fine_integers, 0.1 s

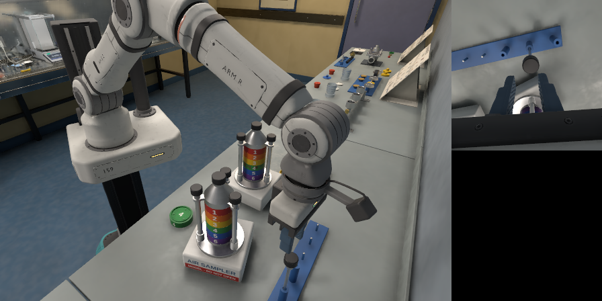R 698 208 218, 0 0 -100, 29 -96 0, 30. Base. Camera 896 -47 613, -72 42 -56, 51 86 0
69836,20754,21777,-31031,-4606,1,2977,0,0,0

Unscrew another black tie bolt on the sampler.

65206,22269,25157,-31338,1496,-13,2977,22,0,0
